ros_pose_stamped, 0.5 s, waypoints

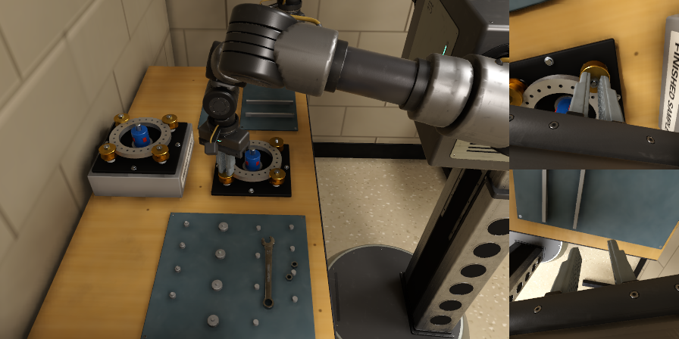R 410 -383 159, 0 0 -100, 50 -87 0, 36. L 537 36 54, 0 -1 -100, 93 -38 0, 12. Base. Camera 399 752 727, 7 -73 -68, -100 -10 0
right_pose: {position: {x: 0.4101, y: -0.3829, z: 0.1589}, orientation: {x: -0.966, y: -0.257, z: 0.000, w: 0.002}}
right_gripper: {position: 0.0355}
left_pose: {position: {x: 0.5368, y: 0.0357, z: 0.0541}, orientation: {x: 0.831, y: 0.557, z: -0.001, w: 0.002}}
left_gripper: {position: 0.0121}
base: {forward: 0.0000, left: 0.0000, turn_left: 0.000}

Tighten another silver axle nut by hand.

right_pose: {position: {x: 0.4097, y: -0.3829, z: 0.1591}, orientation: {x: -0.966, y: -0.257, z: -0.001, w: 0.002}}
left_pose: {position: {x: 0.5370, y: 0.0363, z: 0.0549}, orientation: {x: 0.926, y: 0.379, z: 0.000, w: 0.004}}
left_gripper: {position: 0.0001}
base: {forward: 0.0000, left: 0.0000, turn_left: 0.001}
